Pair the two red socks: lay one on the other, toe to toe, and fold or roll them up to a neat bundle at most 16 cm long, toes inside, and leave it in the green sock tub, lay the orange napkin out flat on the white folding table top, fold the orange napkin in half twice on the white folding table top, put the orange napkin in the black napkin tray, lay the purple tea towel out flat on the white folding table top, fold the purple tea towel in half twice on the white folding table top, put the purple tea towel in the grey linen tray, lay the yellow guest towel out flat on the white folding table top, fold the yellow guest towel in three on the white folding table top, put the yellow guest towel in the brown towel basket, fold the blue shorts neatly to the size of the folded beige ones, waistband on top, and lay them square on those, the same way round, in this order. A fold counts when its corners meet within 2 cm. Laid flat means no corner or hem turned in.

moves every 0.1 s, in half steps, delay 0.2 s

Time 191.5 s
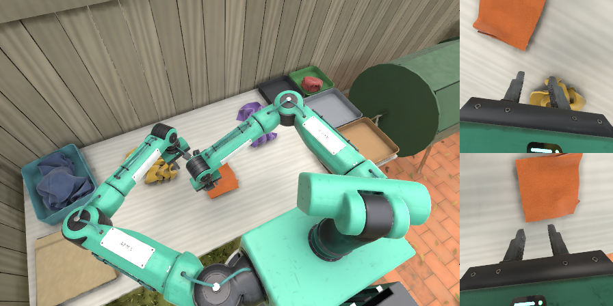C559 R481742353513598516585481549040e551662389 L450736375518598501427514434044e402676290

R528498503504470494496 L489476474486472492500
R528500503504470494500 L489476474486472490500
R526500503504472494500e506486502 L487476474488472490503
R524500503504472494500 L487476472488472492500e491490474
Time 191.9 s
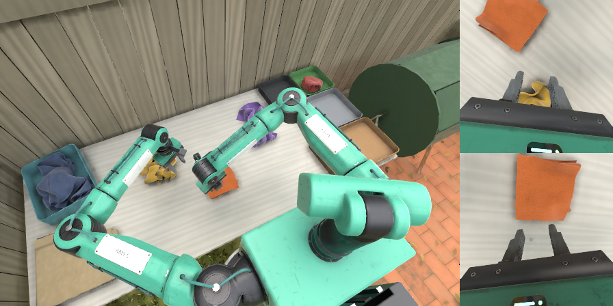C559 R487742353512597522571476566039e553660391 L447731369525597496443512418044e400675284

R524498503504470494500 L489474472488472492496
R524498503504470494500 L491474474488472490500
R526500505504470494497 L491476476488472490500
R526498505504472494500 L491476476488472490500
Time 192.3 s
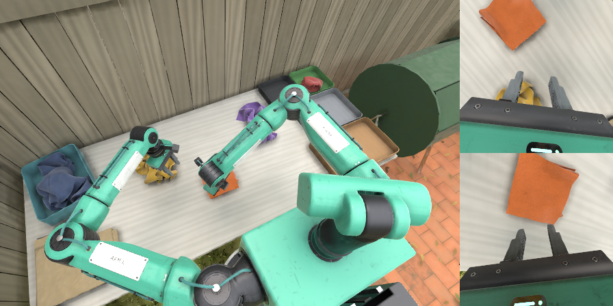C559 R491742354511596527554471579039e555656391 L444726364533594494463507408043e398673278

R526498505506472496500 L491476476488472490500
R524508503510470498500 L494482478492474486500
R524518503514470498500 L498490484498478482500
R522520502516472498500 L502496486502478480500
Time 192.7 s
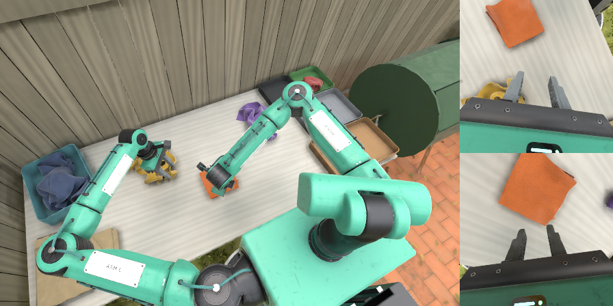C559 R496742355508594533534466588036e557654392 L441722359541591494483501401043e396672271

R522520504518472500500 L502496488504478480500
R522520504518472500500 L502496488504478480500
R522520504518470500500e488492492 L502494486502478480500
R522522504518470500500e486492490 L502494486502476480500e497502458
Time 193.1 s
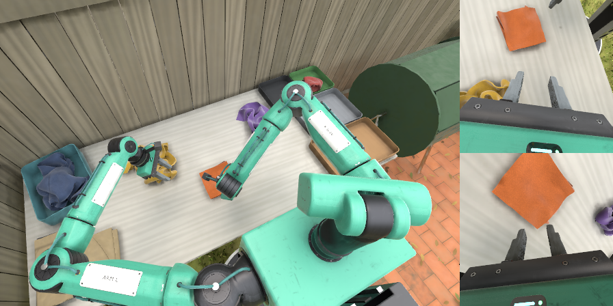C559 R501747356500590544514456589036e556653392 L440720356554584503501503400043e395674262

R522522504516472500500 L500494486502476480500
R522520504516472498500 L500494488504478480500
R520520504518472500500 L502496488504478480500
R520520504518470500500 L502494488502478480500
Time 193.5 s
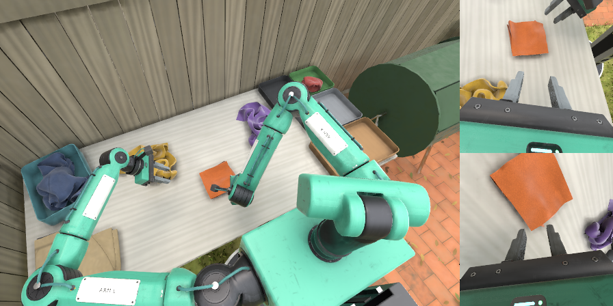C559 R505752357489583555495445583036e553652390 L440720353564575515518503402043e394675252

R520520504516470500500 L500494488502478480500
R522520504516472500500e494520498 L500494488502476480500
R522520500516474500500e502534506 L498492488504478482500
R514510498512482500500e506528508 L500494492502486488500
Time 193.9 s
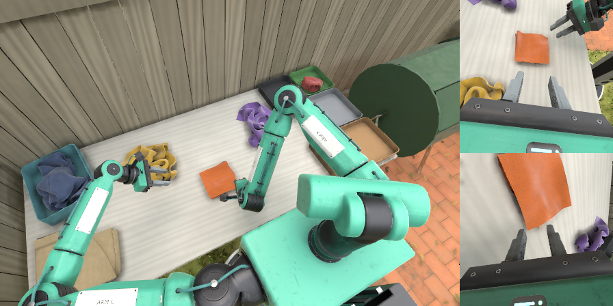C559 R509756359477576561478435573036e551653388 L440719350571565527534502406043e394676243

hold
R502500500500500500500
R502500500 L502498498
hold
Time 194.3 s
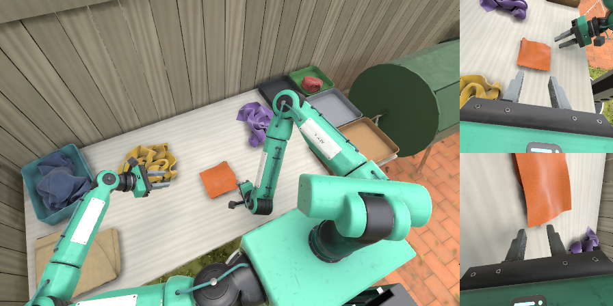C559 R511759359469571563469429564036e551658389 L439718349573558536545499411043e395676237

hold
hold
R504498502 L502496498
hold
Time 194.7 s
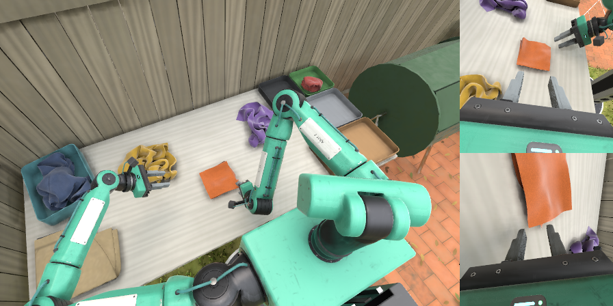C559 R511759359469571563469430564036e551658389 L439718349573558536545499410043e395676236

hold
R502500498
hold
R496510506e510516508
R488530520e530552521
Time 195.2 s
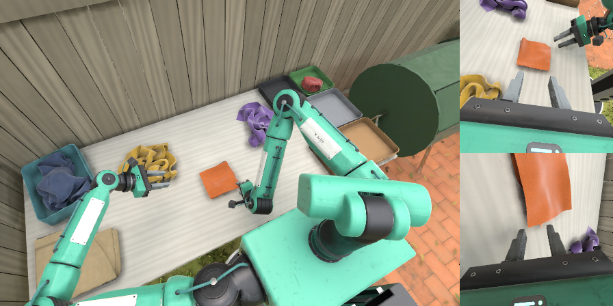C559 R511759359469571563469430564036e551658389 L439718349573558536545499410043e395676236

R487538524e538564523
R492526516e532552517
R496510506e522532510
R500506502e518524508
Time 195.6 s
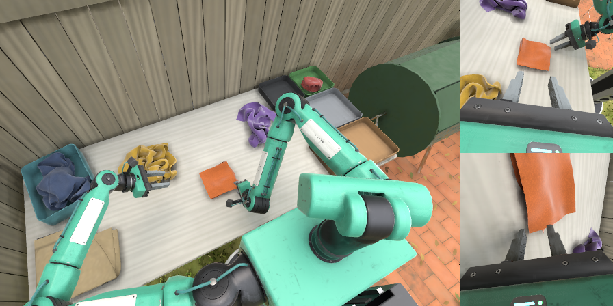C559 R509764362469571563469430564036e556666392 L439718349573558536545499410043e395675236

R502506502e514518506
Re508512502
hold
hold
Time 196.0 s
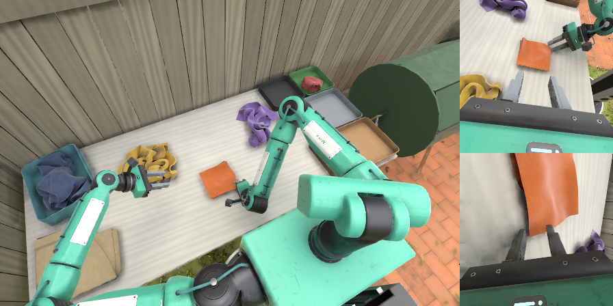C559 R508766363469571563469430564035e560672394 L439718349573558536545500410043e395676236

hold
R500504506e508510502
R498504510e516514506
R496504514e520516508
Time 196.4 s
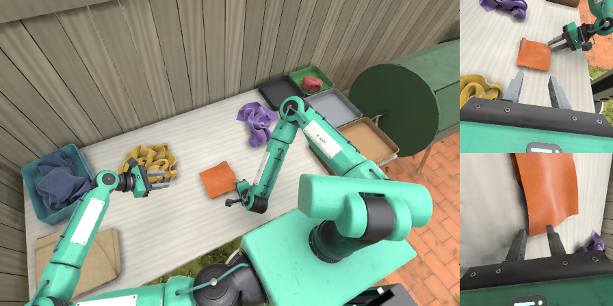C559 R508766363469571563469430564035e561672395 L439718349573558536545499410043e395676236

R496502518e522516508
R496500516
R496496512
R496492510
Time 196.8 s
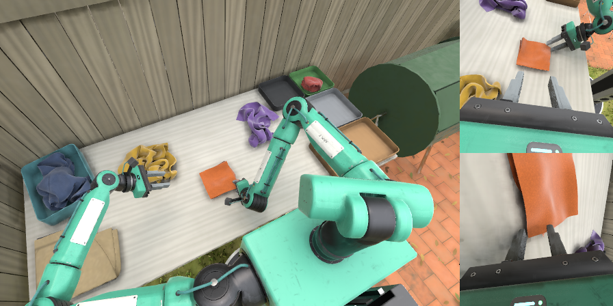C559 R508766365469572563469430564036e565675396 L439718349573558536545499410043e395676236

R498490506
R498492506
R496494510
R496496514
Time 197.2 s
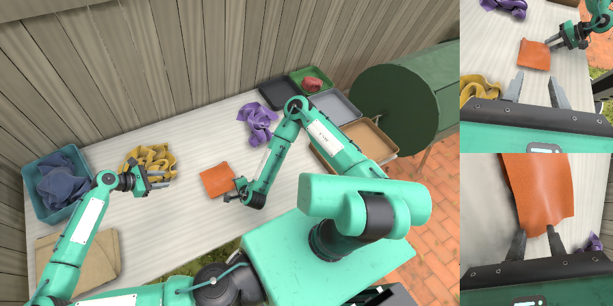C559 R507765367469571563469430564036e566674397 L439718349573558536545499410043e395675236

R496498514
R498500508
hold
R502498498
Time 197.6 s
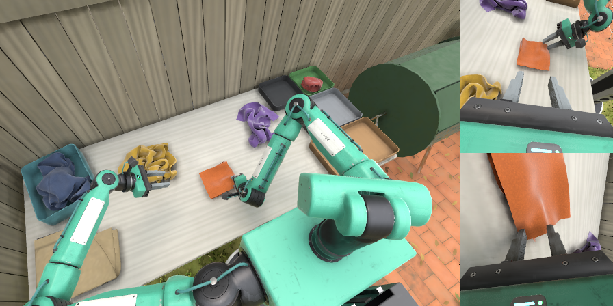C559 R505765370469571563469430564036e567673397 L439718349573558536545499410043e395675236

hold
hold
hold
R502502502488500494505
R502506502474500487500
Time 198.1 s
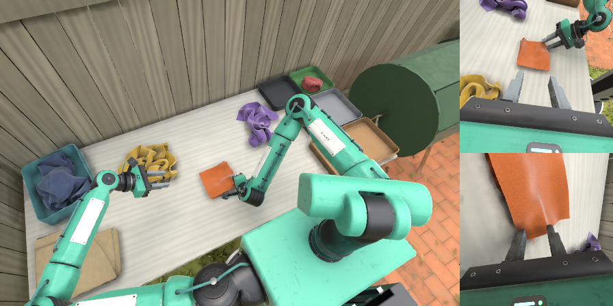C559 R505765370469571563469430564036e567673397 L439718349573558536545499410043e395675236

R500506504468500483500
R500506502468500483500e524474511
R500506500468500485500
R500506500468500485503
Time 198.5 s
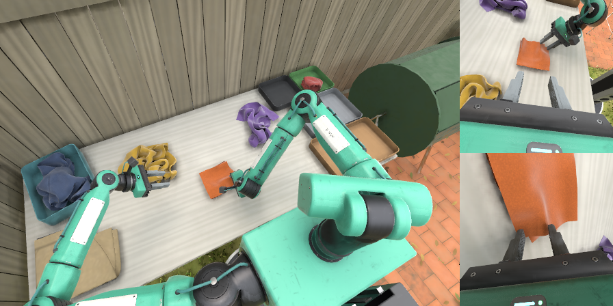C559 R505766371477584549463445575041e571670399 L439718349573558536545499410043e395675236

R502506502468500485500
R502504502470500487486
R504502496480500492500
R506500492492500498490
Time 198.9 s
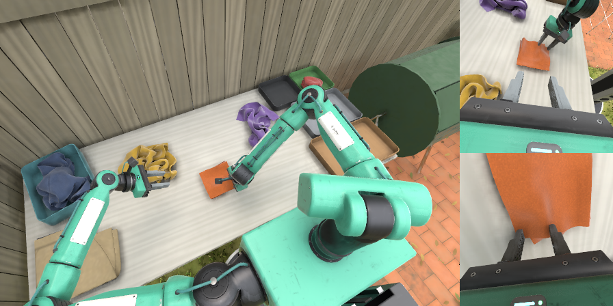C559 R505768371486595529458468585044e576666401 L439718349573558536545499410043e395675236

R506500490500500500486
R506500492500500500467
R506502494
R506502494
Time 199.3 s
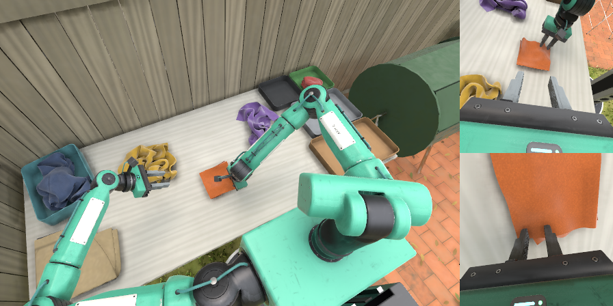C559 R505768370489597523458474587016e578666401 L439718349573558536545499410043e395675236

hold
hold
hold
R504482500498500498500
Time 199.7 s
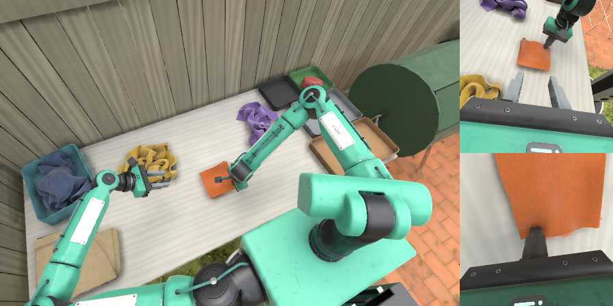C559 R506768369489597523458475587000e578667401 L439718349573558536545499410043e395675236

R506466502496500498500e508472502 Le500504504
R508458504494500498500e512468502
R506460502492500496500e512470502
R506460502492500496500
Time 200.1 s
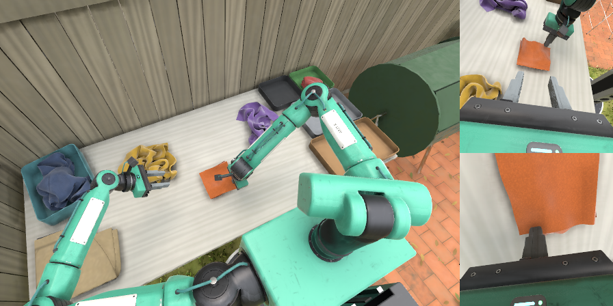C559 R506764369490597521457477587000e578664402 L439718349573558536545499410043e395676236

R504462502494500498500
R504476502496500498500
hold
hold
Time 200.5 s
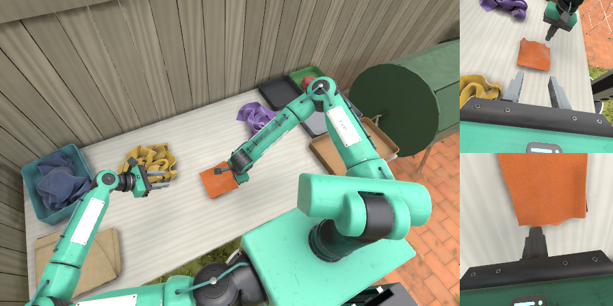C559 R507756370492598516457482588000e582658402 L439718349573558536544499410043e395676236

hold
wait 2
R504512494498500500519
R502526490494500498537
R502532488494500498500
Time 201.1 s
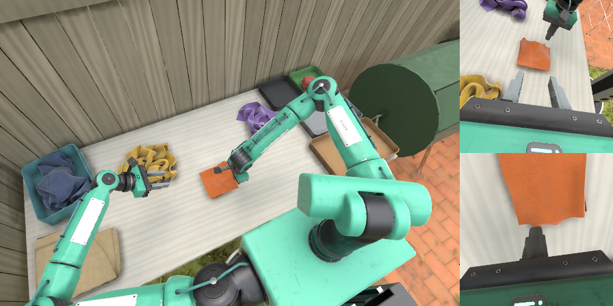C559 R507756370493599515457483589000e582658402 L439718349573558536545499410043e395676236

R502530488494500498535
R502530486494500498500
R502530486494500498500
R502522492
